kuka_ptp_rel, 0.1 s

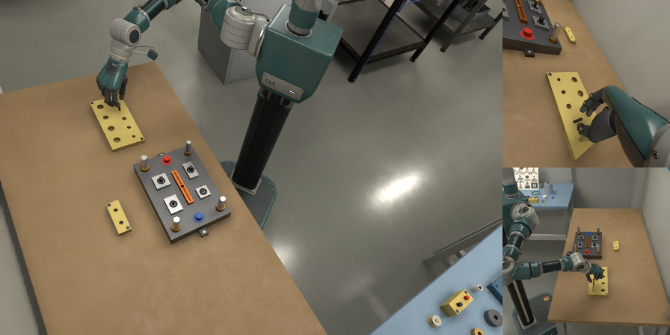R joints 100 132 -114 121 85 -43 -17, 264 -473 68, 0 0 -100, 100 7 0, 20, tips 15 29 124, 24 64 125, 6 64 125, -10 40 66, -21 39 59. Torso joints 732. Base. Camera 934 80 980, -58 -4 -81, -37 91 21

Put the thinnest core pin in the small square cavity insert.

PTP_REL {A1 0.57, A2 -0.05, A3 -0.96, A4 -0.36, A5 -0.40, A6 0.31, A7 -0.19}
